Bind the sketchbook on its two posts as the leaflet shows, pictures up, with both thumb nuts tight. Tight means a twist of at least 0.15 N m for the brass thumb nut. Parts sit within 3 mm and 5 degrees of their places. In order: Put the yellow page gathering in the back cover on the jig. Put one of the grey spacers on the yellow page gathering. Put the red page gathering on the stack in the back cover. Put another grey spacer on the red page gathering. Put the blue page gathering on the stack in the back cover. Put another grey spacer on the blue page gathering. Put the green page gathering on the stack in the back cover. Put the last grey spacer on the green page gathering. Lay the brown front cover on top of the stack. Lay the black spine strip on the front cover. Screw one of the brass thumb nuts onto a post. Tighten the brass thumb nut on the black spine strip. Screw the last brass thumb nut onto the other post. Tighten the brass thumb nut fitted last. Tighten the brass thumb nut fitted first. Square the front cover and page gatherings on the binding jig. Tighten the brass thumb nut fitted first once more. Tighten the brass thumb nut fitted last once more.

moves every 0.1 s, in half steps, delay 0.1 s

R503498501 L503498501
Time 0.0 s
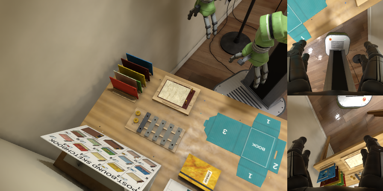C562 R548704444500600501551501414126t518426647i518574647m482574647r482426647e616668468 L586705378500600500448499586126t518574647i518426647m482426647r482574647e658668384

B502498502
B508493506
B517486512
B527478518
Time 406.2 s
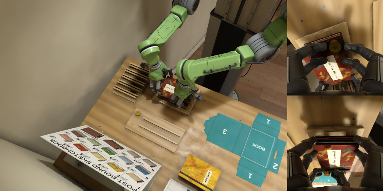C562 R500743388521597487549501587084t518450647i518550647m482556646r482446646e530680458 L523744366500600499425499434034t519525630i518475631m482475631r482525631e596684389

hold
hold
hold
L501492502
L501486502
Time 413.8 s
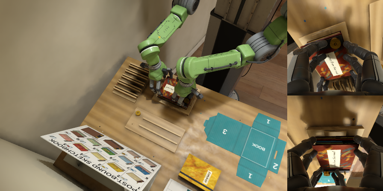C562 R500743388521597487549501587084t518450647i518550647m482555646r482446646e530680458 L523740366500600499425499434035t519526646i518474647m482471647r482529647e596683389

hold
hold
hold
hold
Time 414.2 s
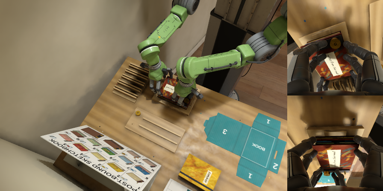C562 R500743388521597487549501587084t518450647i518550647m482555646r482446646e530680458 L523740366500600499425499434036t519526646i518474647m482471647r482529647e596683389

hold
hold
hold
hold
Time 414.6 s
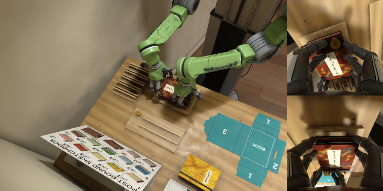C562 R500743388521597487549501587084t518450647i518550647m482555646r482446646e530680458 L523740366500600499425499434035t519526646i518474647m482471647r482529647e596683389

hold
hold
hold
hold
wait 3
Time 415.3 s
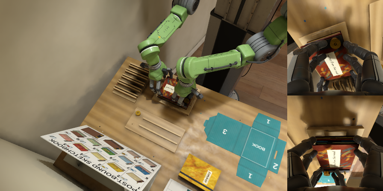C562 R500743388521597487549501587084t518450647i518550647m482555646r482446646e530680458 L523740366500600499425499434035t519526646i518474647m482471647r482529647e596683389

hold
hold
hold
hold
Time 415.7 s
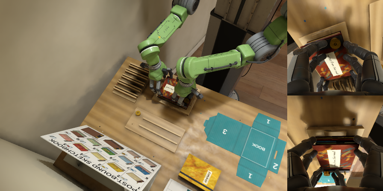C562 R500743388521597487549501587084t518450647i518550647m482555646r482446646e530680458 L523740366500600499425499434035t519526646i518474647m482471647r482529647e596683389

hold
hold
hold
hold
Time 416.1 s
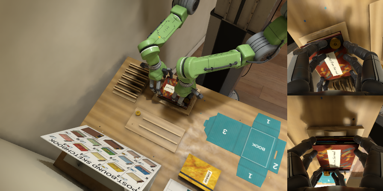C562 R500743388521597487549501587084t518450647i518550647m482555646r482446646e530680458 L523740366500600499425499434035t519526646i518474647m482471647r482529647e596683389

hold
hold
hold
hold
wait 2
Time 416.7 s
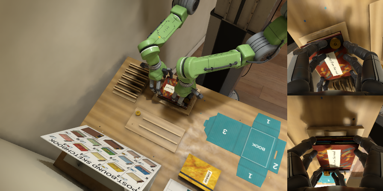C562 R500743388521597487549501587084t518450647i518550647m482555646r482446646e530680458 L523740366500600499425499434035t519526646i518474647m482471647r482529647e596683389

hold
hold
hold
hold
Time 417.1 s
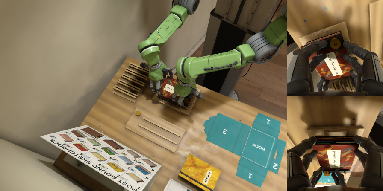C562 R500743388521597487549501587084t518450647i518550647m482555646r482446646e530680458 L523740366500600499425499434035t519526646i518474647m482471647r482529647e596683389

hold
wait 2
Lt500499501i500501500
Lt500489501i500512500
Lt500489500
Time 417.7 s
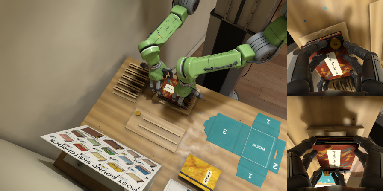C562 R500743388521597487549501587084t518450647i518550647m482555646r482446646e530680458 L523740366500600499425499434035t519526646i518474647m482471647r482529647e596683389

Li500511500
Li500505500
hold
L504504498i500503499
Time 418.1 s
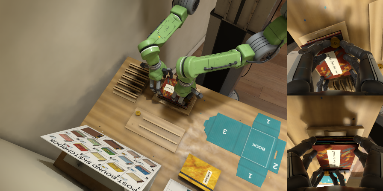C562 R500743388521597487549501587084t518450647i518550647m482555646r482445646e530680458 L523739366500600499425499434019t519518647i518483648m482471647r482529647e596683389

hold
hold
Li500503499
hold
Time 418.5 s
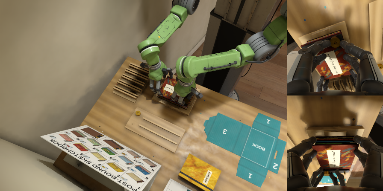C562 R500743388521597487549501587084t518450647i518550647m482555646r482445646e530680458 L523739366500600499425499434019t519518647i518483647m482471647r482529647e596683389

hold
hold
hold
hold
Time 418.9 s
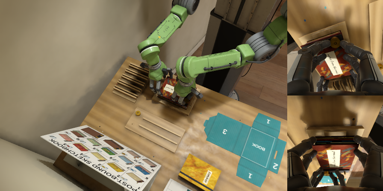C562 R500743388521597487549501587084t518450647i518550647m482555646r482445646e530680458 L523739366500600499425499434019t519518647i518482647m482471647r482529647e596683389

hold
hold
hold
hold
hold
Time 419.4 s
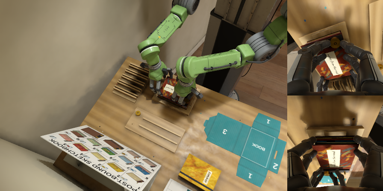C562 R500743388521597487549501587084t518450647i518550647m482555646r482445646e530680458 L523740366500600499425499434019t519518647i518482647m482471647r482529647e596683389

hold
hold
hold
hold
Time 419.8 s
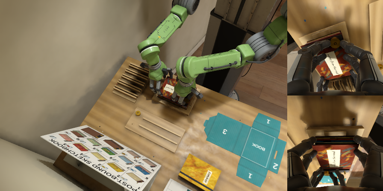C562 R500743388521597487549501587084t518450647i518550647m482555646r482445646e530680458 L523740366500600499425499434019t519518647i518482647m482471647r482529647e596683389

hold
hold
hold
hold
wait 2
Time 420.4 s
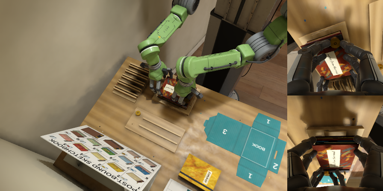C562 R500743388521597487549501587084t518450647i518550647m482555646r482445646e530680458 L523740366500600499425499434019t519518647i518482647m482471647r482529647e596683389

hold
hold
hold
hold
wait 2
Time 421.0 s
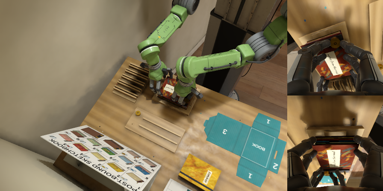C562 R500743388521597487549501587084t518450647i518550647m482555646r482445646e530680458 L523740366500600499425499434019t519518647i518482647m482471647r482529647e596683389

hold
hold
hold
hold
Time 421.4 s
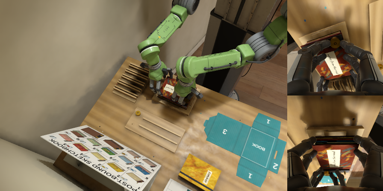C562 R500743388521597487549501587084t518450647i518550647m482555646r482445646e530680458 L523740366500600499425499434019t519518647i518482647m482471647r482529647e596683389

hold
hold
hold
hold
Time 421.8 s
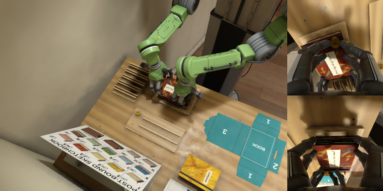C562 R500743388521597487549501587084t518450647i518550647m482555646r482445646e530680458 L523740366500600499425499434019t519518647i518482647m482471647r482529647e596683389

hold
hold
hold
hold
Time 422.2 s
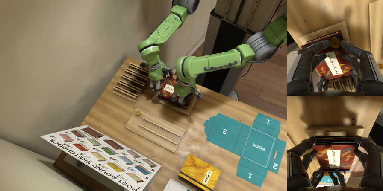C562 R500743388521597487549501587084t518450647i518550647m482555646r482445646e530680458 L523740366500600499425499434019t519518647i518482647m482471647r482529647e596683389

hold
hold
hold
hold
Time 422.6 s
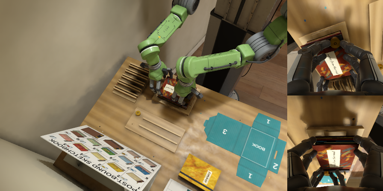C562 R500743388521597487549501587084t518450647i518550647m482555646r482445646e530680458 L523740366500600499425499434019t519518647i518482647m482471647r482529647e596683389

hold
hold
hold
hold
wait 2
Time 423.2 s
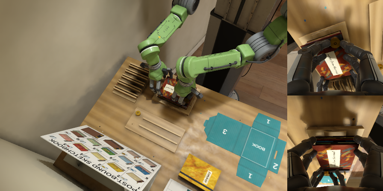C562 R500743388521597487549501587084t518450647i518550647m482555646r482445646e530680458 L523740366500600499425499434019t519518647i518482647m482471647r482529647e596683389

hold
hold
hold
hold
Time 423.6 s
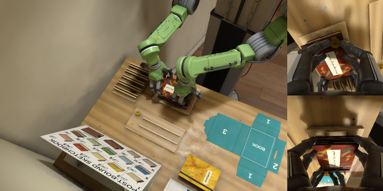C562 R500743388521597487549501587084t518450647i518550647m482555646r482445646e530680458 L523740366500600499425499434019t519518647i518482647m482471647r482529647e596683389

hold
hold
hold
L507502501502538499500
L512502504502572499500
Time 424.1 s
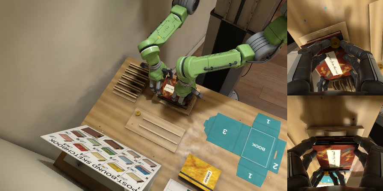C562 R500743388521597487549501587084t518450647i518550647m482555646r482445646e530680458 L523740366500600499424499435019t519517647i518482647m482471647r482529647e596683389

L512502504500560500500
L505502502
hold
hold
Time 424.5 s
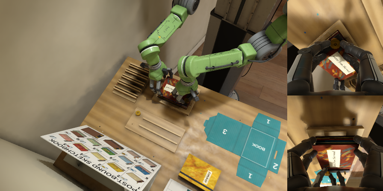C562 R500743388521597487549501587084t518450647i518550647m482555646r482446646e530680458 L525740366500600499407499463019t519517647i518482647m482471647r482529647e598682390

hold
hold
hold
hold
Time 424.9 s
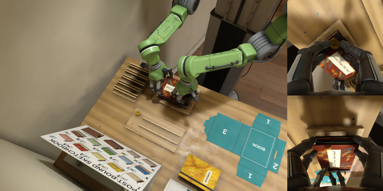C562 R500743388521597487549501587084t518450647i518550647m482556646r482446646e530680458 L525740367500600499407499463019t519517647i518482647m482471647r482529647e598682390

hold
hold
hold
hold
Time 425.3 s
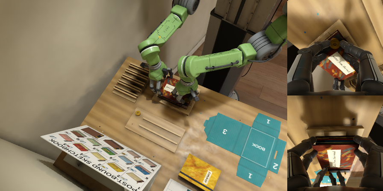C562 R500743388521597487549501587084t518450647i518550647m482556646r482446646e530680458 L525740367500600499407499463019t519517647i518482647m482471647r482529647e598682390

hold
hold
hold
hold
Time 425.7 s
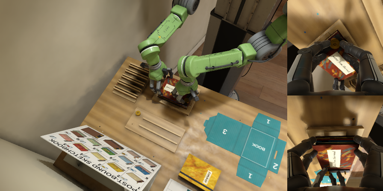C562 R500743388521597487549501587084t518450647i518550647m482556646r482446646e530680458 L524740367500600499407499463019t519517647i518482647m482471647r482529647e598682390

hold
hold
hold
hold
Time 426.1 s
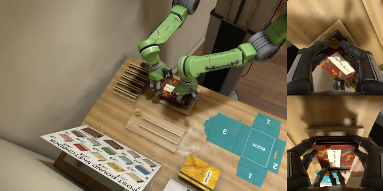C562 R500743388521597487549501587084t518450647i518550647m482556646r482446646e530680458 L524740367500600499407499463019t519517647i518482647m482471647r482529647e598682390

hold
hold
hold
hold
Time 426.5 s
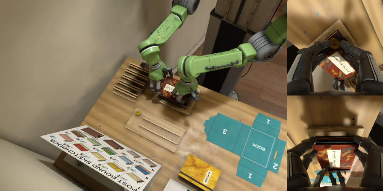C562 R500743388521597487549501587084t518450647i518550647m482556646r482446646e530680458 L524740367500600499407499463019t519517647i518482647m482471647r482529647e598682390

hold
hold
hold
hold
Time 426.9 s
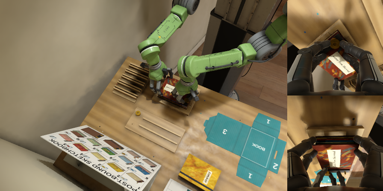C562 R500743388521597487549501587084t518450647i518550647m482556646r482446646e530680458 L524739367500600499407499463019t519517647i518482647m482471647r482529647e598682390

hold
hold
hold
hold
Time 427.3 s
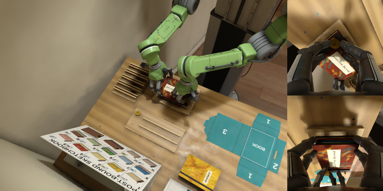C562 R500743388521597487549501587084t518450647i518550647m482556646r482446646e530680458 L524740367500600499407499463019t519517647i518482647m482471647r482529647e598682390

hold
hold
hold
hold
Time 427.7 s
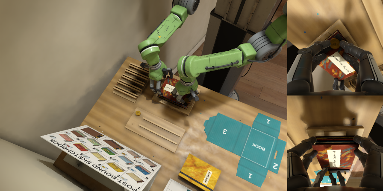C562 R500743388521597487549501587084t518450647i518550647m482556646r482446646e530680458 L524739367500600499407499463019t519517647i518482647m482471647r482529647e598682390

hold
hold
hold
hold
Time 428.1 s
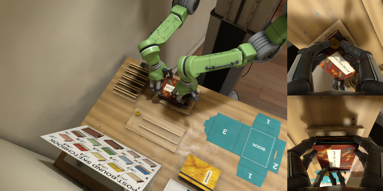C562 R500743388521597487549501587084t518450647i518550647m482556646r482446646e530680458 L524739367500600499407499463019t519517647i518482647m482471647r482529647e598682390

hold
hold
hold
hold
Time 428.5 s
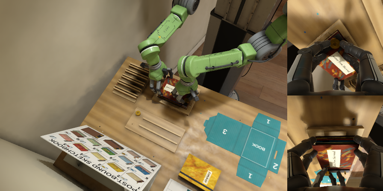C562 R500743388521597487549501587084t518450647i518550647m482556646r482446646e530680458 L524739367500600499407499463019t519517647i518482647m482471647r482529647e598682390

hold
hold
hold
hold
hold
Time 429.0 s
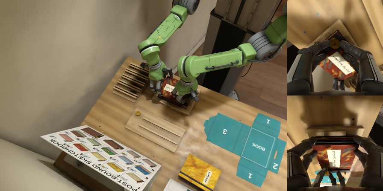C562 R500743388521597487549501587084t518450647i518550647m482556646r482446646e530680458 L524740367500600499407499463019t519517647i518482647m482471647r482529647e598682390

hold
hold
hold
hold
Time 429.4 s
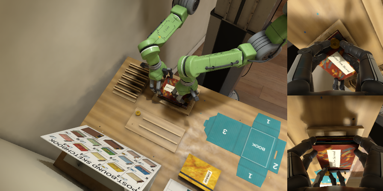C562 R500743388521597487549501587084t518450647i518550647m482555646r482446646e530680458 L524739367500600499407499463019t519517647i518482647m482471647r482529647e598682390

hold
hold
hold
hold
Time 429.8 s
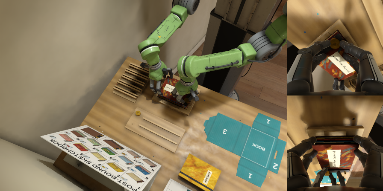C562 R500743388521597487549501587084t518450647i518550647m482555646r482446646e530680458 L524740367500600499407499463019t519517647i518482647m482471647r482529647e598682390

hold
L507502501500546500500
L513502501502582499500
L513504501502568499500
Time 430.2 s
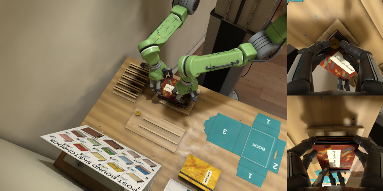C562 R500743388521597487549501587084t518450647i518550647m482555646r482446646e530680458 L525740367500600499402500482019t519517647i518482647m482471647r482529647e598682390

L506504500500528500500
hold
hold
L501502497
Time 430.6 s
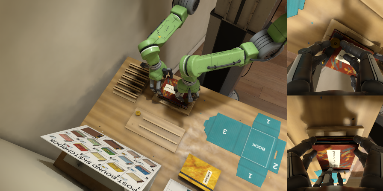C562 R500743388521597487549501587084t518450647i518550647m482555646r482445646e530680458 L526740367500600499400500502019t519518647i518483647m482471647r482529647e599681390

hold
hold
hold
hold
hold
